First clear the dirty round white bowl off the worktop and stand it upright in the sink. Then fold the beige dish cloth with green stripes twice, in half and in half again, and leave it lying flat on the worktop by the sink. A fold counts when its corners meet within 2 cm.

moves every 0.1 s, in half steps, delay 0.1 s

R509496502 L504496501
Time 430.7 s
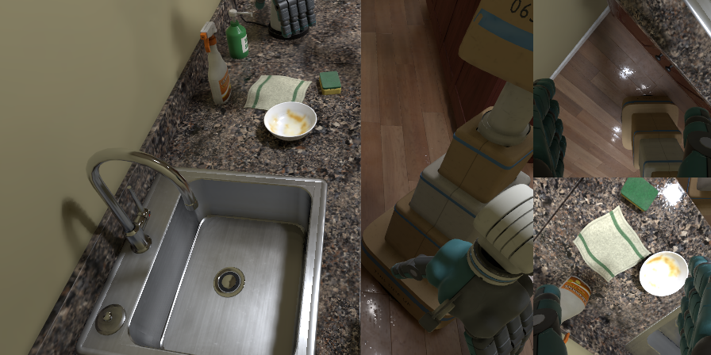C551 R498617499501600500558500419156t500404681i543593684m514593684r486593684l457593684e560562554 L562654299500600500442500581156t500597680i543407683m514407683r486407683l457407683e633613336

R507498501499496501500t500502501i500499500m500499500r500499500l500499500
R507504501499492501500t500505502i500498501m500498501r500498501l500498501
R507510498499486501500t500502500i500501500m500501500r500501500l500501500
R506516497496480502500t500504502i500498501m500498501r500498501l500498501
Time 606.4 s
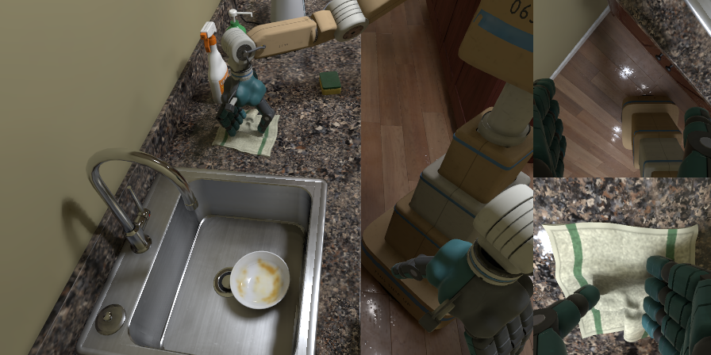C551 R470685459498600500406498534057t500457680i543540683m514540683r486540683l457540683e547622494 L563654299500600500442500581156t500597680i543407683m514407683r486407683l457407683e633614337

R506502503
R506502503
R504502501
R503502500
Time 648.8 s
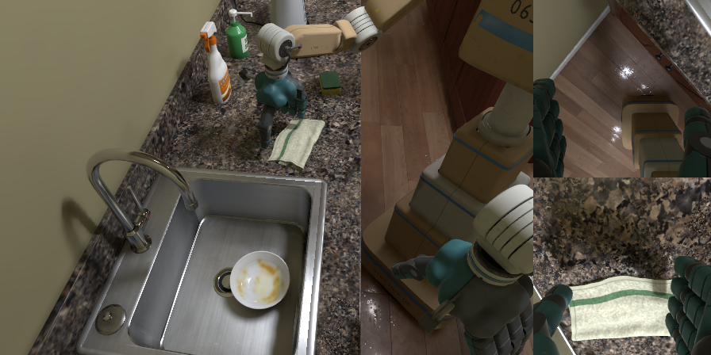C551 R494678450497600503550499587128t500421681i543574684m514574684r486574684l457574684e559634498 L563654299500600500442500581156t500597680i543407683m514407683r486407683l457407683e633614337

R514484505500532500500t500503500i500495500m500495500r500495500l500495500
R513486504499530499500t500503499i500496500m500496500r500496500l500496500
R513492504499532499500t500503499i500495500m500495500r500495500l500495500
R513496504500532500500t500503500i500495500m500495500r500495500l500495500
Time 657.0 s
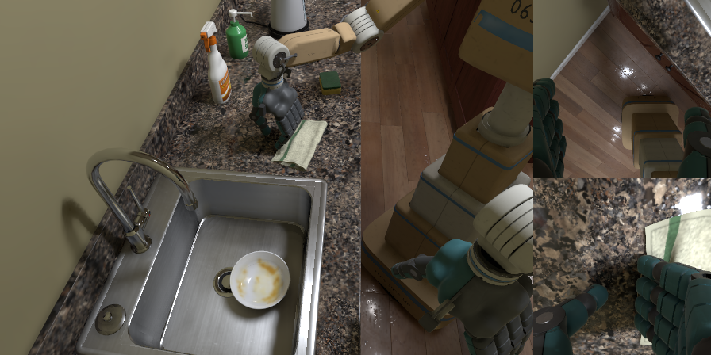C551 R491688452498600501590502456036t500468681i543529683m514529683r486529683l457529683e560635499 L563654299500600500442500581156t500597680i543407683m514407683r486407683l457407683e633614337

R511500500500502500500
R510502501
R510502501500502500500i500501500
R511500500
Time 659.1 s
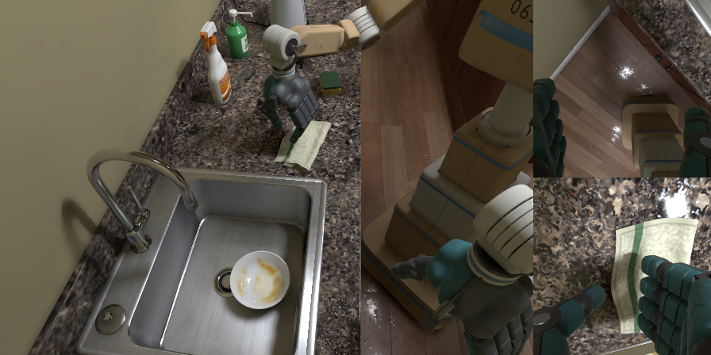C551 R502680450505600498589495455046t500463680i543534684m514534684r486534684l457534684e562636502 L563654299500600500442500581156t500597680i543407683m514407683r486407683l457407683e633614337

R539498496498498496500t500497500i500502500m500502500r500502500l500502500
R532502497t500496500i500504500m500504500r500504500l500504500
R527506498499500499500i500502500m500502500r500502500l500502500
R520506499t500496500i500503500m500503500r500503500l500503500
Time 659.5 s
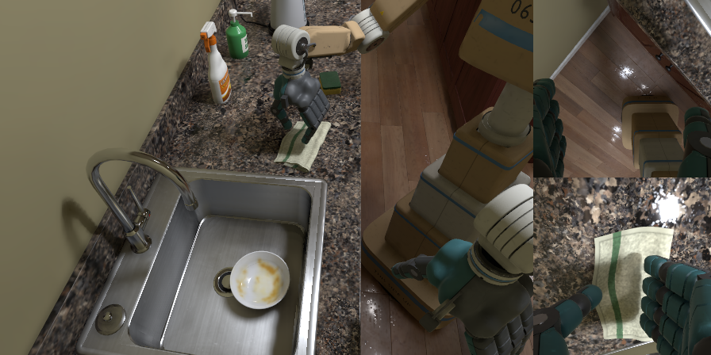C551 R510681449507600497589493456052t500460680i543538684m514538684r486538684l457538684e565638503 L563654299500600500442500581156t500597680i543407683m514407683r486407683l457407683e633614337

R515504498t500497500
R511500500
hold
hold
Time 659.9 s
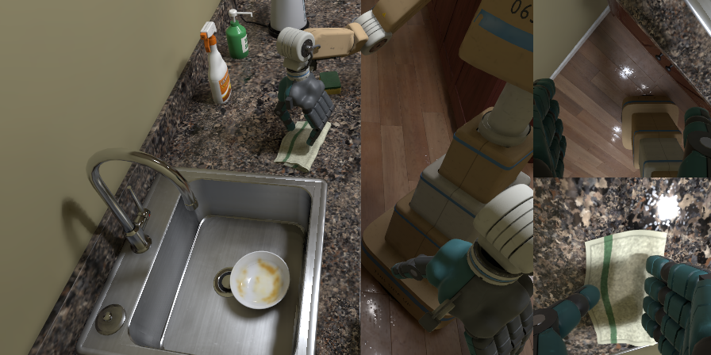C551 R512682449507600496589492455057t500457680i543540684m514540684r486540684l457540684e568640504 L563654299500600500442500581156t500597680i543407683m514407683r486407683l457407683e632614337

hold
R501498501t500495500i500505500m500505500r500505500l500505500
R499502501501500501500t500494500i500506500m500506500r500506500l500506500
R497504503t500494500
R501504501i500503500m500503500r500503500l500503500
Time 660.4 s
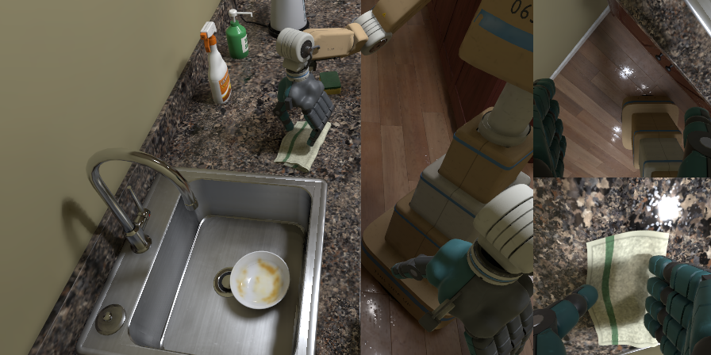C551 R512683449507600497589493455065t500454680i543544684m514544684r486544684l457544684e568640504 L563654299500600500442500581156t500597680i543407683m514407683r486407683l457407683e633614337

R503506500
R503508500
R501506501
R503506500
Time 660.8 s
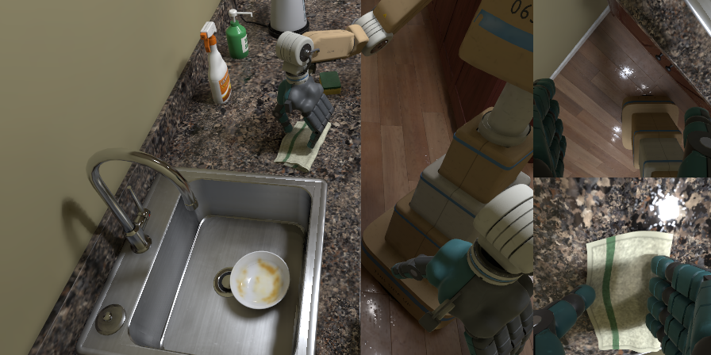C551 R512685449507600497589493455069t500451680i543546684m514546684r486546684l457546684e568641503 L563654299500600500442500581156t500597680i543407683m514407683r486407683l457407683e633614337

R504508498
R504510498
R503508500
R503504500
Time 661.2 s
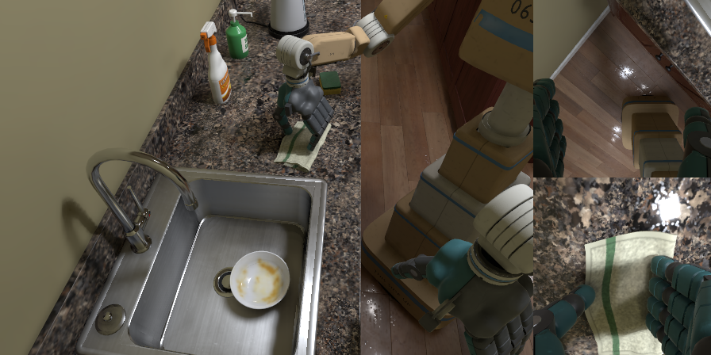C551 R511688449507600497589493455069t500451680i543546684m514546684r486546684l457546684e569642503 L563654299500600500442500581156t500597680i543407683m514407683r486407683l457407683e633614337

R503496500
hold
hold
hold
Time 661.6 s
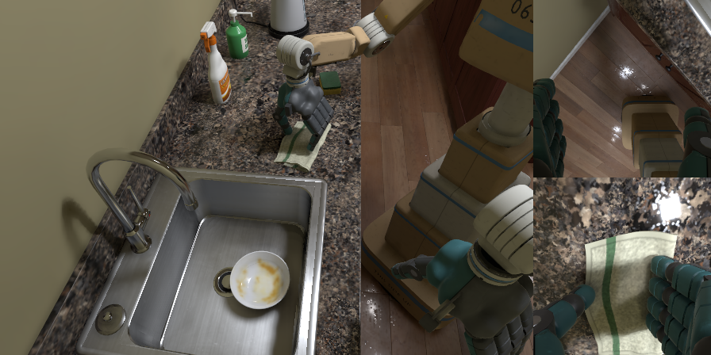C551 R511688449506600497589493455069t500451680i543546684m514546684r486546684l457546684e569642503 L562654299500600500442500581156t500597680i543407683m514407683r486407683l457407683e632614337

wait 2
R504498501
R503500500t500499501
R503502500499500501500
hold
R501502501500500500500t500501500i500499500m500499500r500499500l500499500
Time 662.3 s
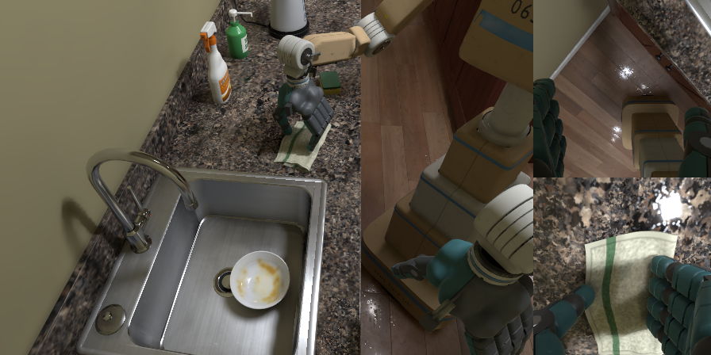C551 R511688449506600497589494455069t500451680i543546684m514546684r486546684l457546684e570642503 L563654299500600500442500581156t500597680i543407683m514407683r486407683l457407683e632614337

R501502501t500505500i500498500m500498500r500498500l500498500
Rt500509498i500496499m500496499r500496499l500496499
Rt500515497i500493499m500493499r500493499l500493499
Rt500519496i500491499m500491499r500491499l500491499
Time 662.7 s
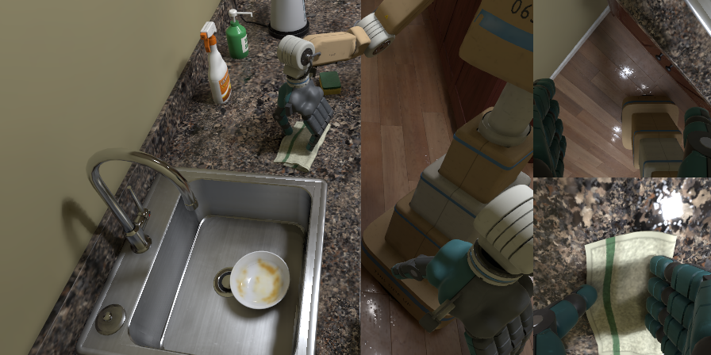C551 R511688449505600497589494455063t500455680i543544683m514544683r486544683l457544683e570642503 L563654299500600500442500581156t500597680i543407683m514407683r486407683l457407683e632614337

R504500501500500497500i500492499m500492499r500492499l500492499
Rt500511498i500492499m500492499r500492499l500492499
R501498501499500499500t500505500i500494500m500494500r500494500l500494500
Rt500501501
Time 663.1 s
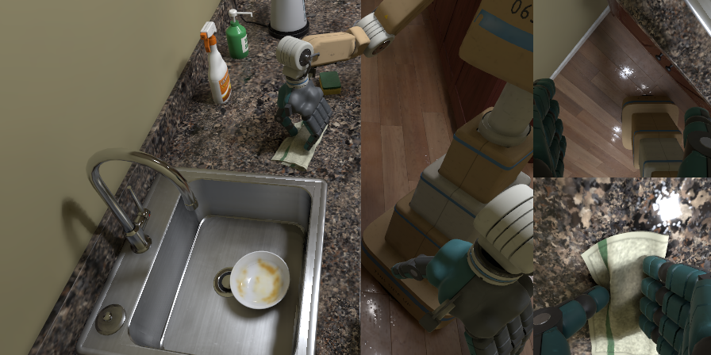C551 R511688449507600497589492455038t500470677i543534682m514534682r486534682l457534682e569642503 L563654299500600500442500581156t500597680i543407683m514407683r486407683l457407683e632614337

R501500501t500498502
R501500501500500500500
Rt500496502i500500501m500500501r500500501l500500501
R500502500499500499500t500494503
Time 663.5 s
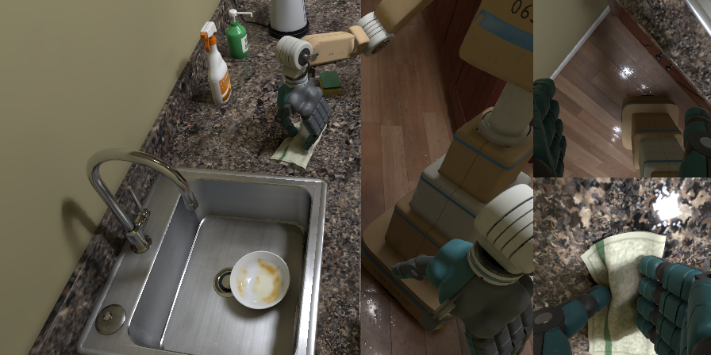C551 R511688449508600496589492456036t500471678i543532683m514532683r486532683l457532683e569641503 L563654299500600500442500581156t500597680i543407683m514407683r486407683l457407683e632614337

Rt500493503
R501502501t500496502i500501500m500501500r500501500l500501500
R501502501t500501501i500499500m500499500r500499500l500499500
R501502501500500497500t500506499i500497499m500497499r500497499l500497499
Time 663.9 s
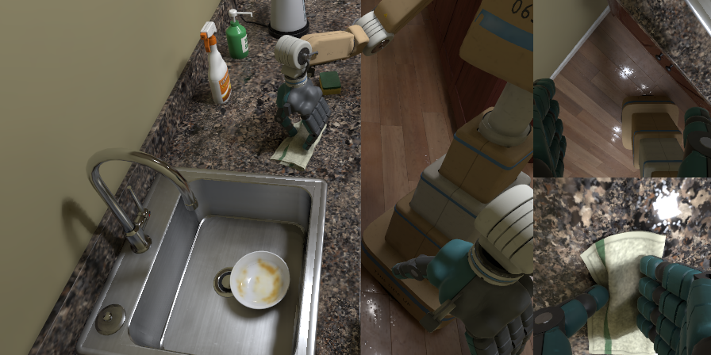C551 R511688449508600496589491456038t500469679i543532683m514532683r486532683l457532683e569641504 L563654299500600500442500581156t500597680i543407683m514407683r486407683l457407683e632614337

Rt500511497i500494499m500494499r500494499l500494499
Rt500513497i500493499m500493499r500493499l500493499
R504500501t500510497
Rt500505500i500496500m500496500r500496500l500496500
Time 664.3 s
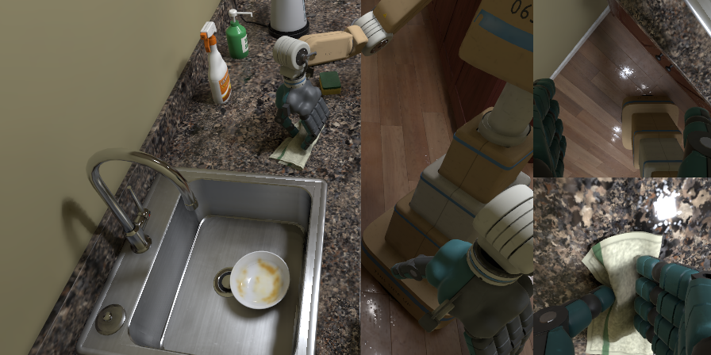C551 R511688449509599496589490456023t500478677i543527682m514527682r486527682l457527682e568641503 L562654299500600500442500581156t500597680i543407683m514407683r486407683l457407683e632614337

Rt500500501
Rt500497502
R501498501500502500500
Rt500496502i500500501m500500501r500500501l500500501
Rt500496502
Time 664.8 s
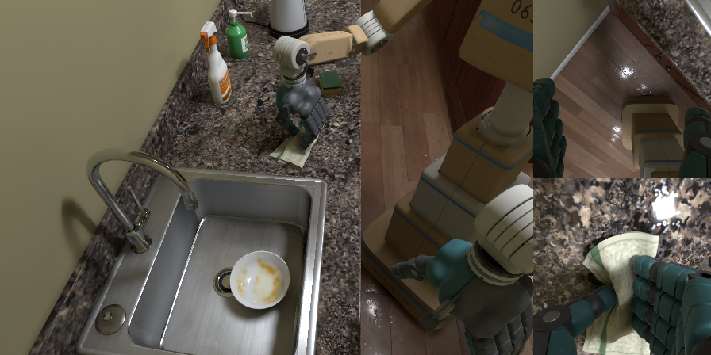C551 R511688449510599495589489455019t500480678i543524683m514524683r486524683l457524683e568641504 L563654299500600500442500581156t500597680i543407683m514407683r486407683l457407683e632614337

R501498501500500503500t500496502
R506498503503500508500
R507496501508500512500
R507496501509500514500
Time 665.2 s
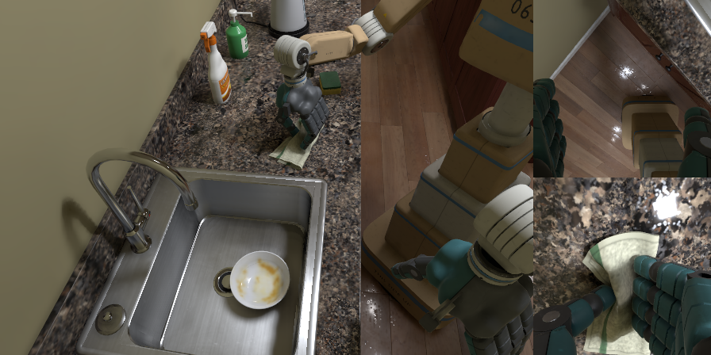C551 R511688449507600496589492455022t500477679i543525683m514525683r486525683l457525683e569641504 L563654299500600500442500581156t500597680i543407683m514407683r486407683l457407683e632614337

R508498500508500515500
R508500500506500514500t500497501
R508500500505500510500t500498501i500498500m500498500r500498500l500498500
R508502500
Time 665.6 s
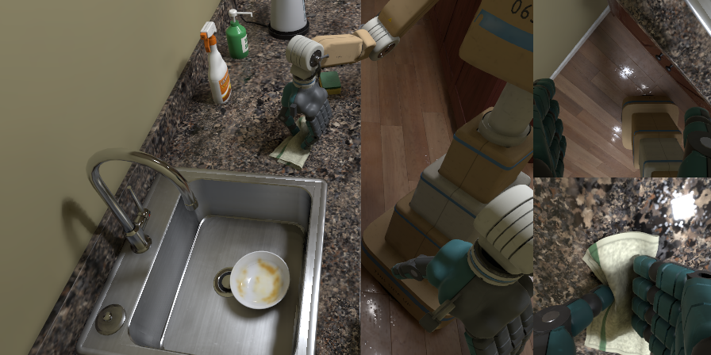C551 R512687449497600501589503455023t500476680i543524683m514524683r486524683l457524683e574645502 L563654299500600500442500581156t500597680i543407683m514407683r486407683l457407683e632614337

R510502498t500501500i500497500m500497500r500497500l500497500
R508502500t500504499i500499500m500499500r500499500l500499500
R507502501500500497500t500509498i500499500m500499500r500499500l500499500
R504502501498500493500t500510497i500498500m500498500r500498500l500498500
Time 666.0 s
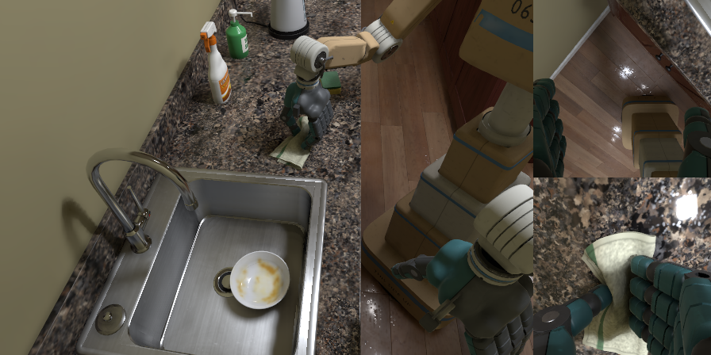C551 R513688449496600502589505455020t500475680i543521683m514521683r486521683l457521683e575646501 L563654299500600500442500581156t500597680i543407683m514407683r486407683l457407683e632614337

R503502503495500487500
R503502503494500486500t500504499
R500502503494500489500t500501500
R500500503495500490500t500499501
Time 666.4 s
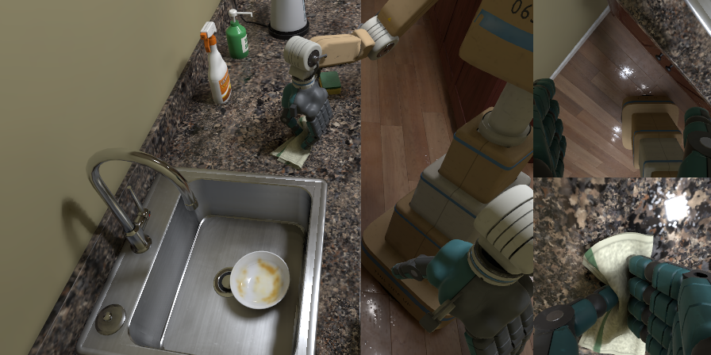C551 R513688449503600498589496455010t500483678i543519683m514519683r486519683l457519683e572643502 L563654299500600500442500581156t500597680i543407683m514407683r486407683l457407683e632614337

R503500503495500493500t500498502i500501501m500501501r500501501l500501501
hold
Rt500498501
hold
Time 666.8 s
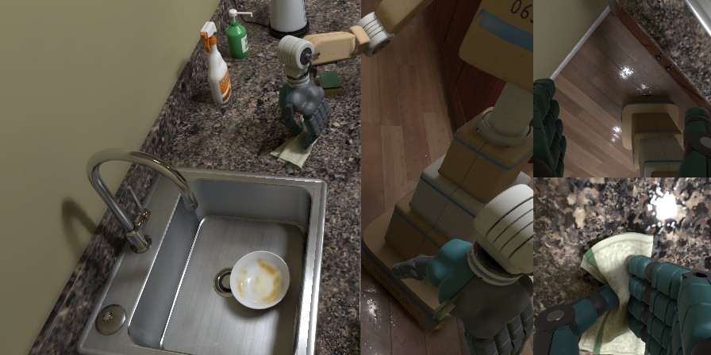C551 R513688449508600495589490456012t500482679i543519683m514519683r486519683l457519683e570642504 L563654299500600500442500581156t500597680i543407683m514407683r486407683l457407683e632614337

hold
R503502500501500499500
R503502500500500497500
R504500501498500496500
R508500500499502499500t500496501i500501500m500501500r500501500l500501500
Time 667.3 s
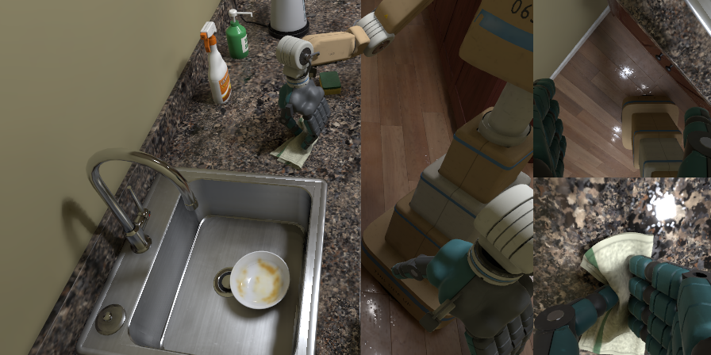C551 R513688449509599495589490456012t500482679i543519683m514519683r486519683l457519683e569641503 L563654299500600500442500581156t500597680i543407683m514407683r486407683l457407683e632614337

R514500497t500494501i500503500m500503500r500503500l500503500
R515500495501500501500t500492501i500505500m500505500r500505500l500505500
R515502495i500504500m500504500r500504500l500504500
R515502495501500501500t500491500i500505500m500505500r500506500l500505500
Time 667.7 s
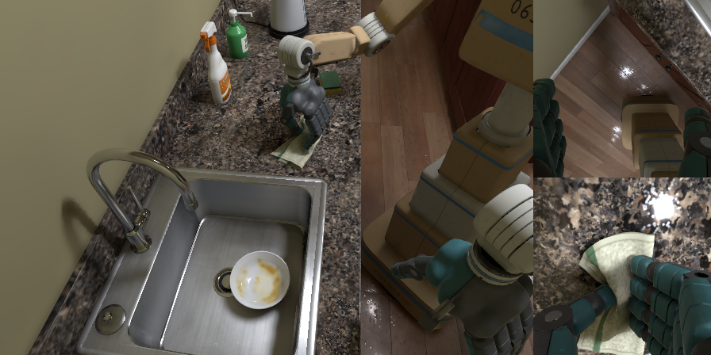C551 R514688448509599495589490455018t500478680i543522683m514522683r486522683l457522683e570642503 L563654299500600500442500581156t500597680i543407683m514407683r486407683l457407683e632614337

R515502495t500492500i500503500m500503500r500504500l500503500
R514502497501500501500t500491500i500504500m500504500r500504500l500504500
R511502497t500491500i500504500m500504500r500504500l500504500
R510502498t500491501r500504500
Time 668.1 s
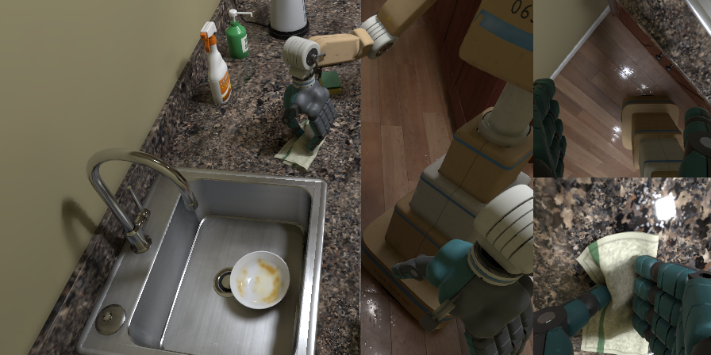C551 R516688447508600496589492455030t500470680i543526683m514526683r486526683l457526683e572644502 L563654299500600500442500581156t500597680i543407683m514407683r486407683l457407683e632614337

R510502498500500500500t500491501i500504500m500505500r500505500l500505500
R510502498t500492501r500505500
R507500498500500500500m500502500r500502500
Rt500494501l500501500
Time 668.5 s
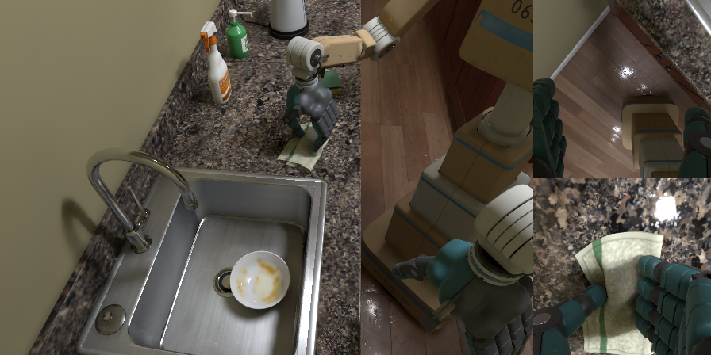C551 R518688446507600496589492455041t500464680i543531683m514531683r486531683l457531683e573645502 L563654299500600500442500581156t500597680i543407683m514407683r486407683l457407683e632614337

Rt500502500i500499500m500499500r500499500l500499500
R503502503t500507500i500497500m500497500r500497500l500497500
Rt500510498i500496499m500496499r500496499l500496499
hold
Rt500506499i500497500m500497500r500497500l500497500
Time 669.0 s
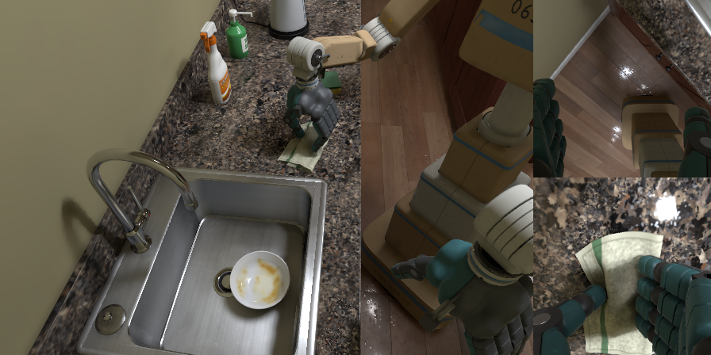C551 R518688446507600496589493455037t500466680i543529683m514529683r486529683l457529683e574645502 L563654299500600500442500581156t500597680i543407683m514407683r486407683l457407683e632614337

Rt500501500i500499500m500499500r500499500l500499500
Rt500500501
Rt500498501
R503498500503500506500t500498501
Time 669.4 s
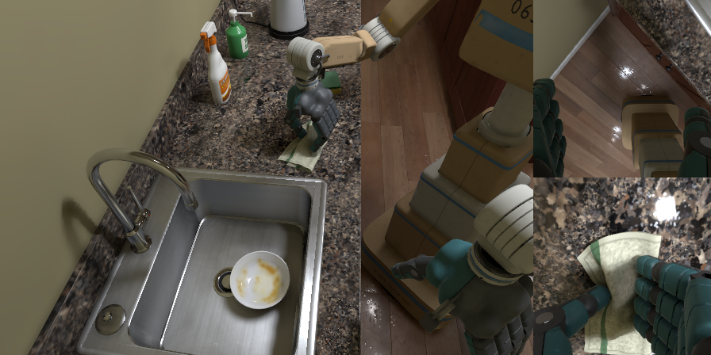C551 R518688446507600496589492456031t500471679i543527683m514527683r486527683l457527683e574645502 L563654299500600500442500581156t500597680i543407683m514407683r486407683l457407683e632614337

R506496500506500511500t500497501
R506496500506500514500i500500501m500500501r500500501l500500501
R504496501508500515500
R501498501508500515500i500501501m500501501r500501501l500501501
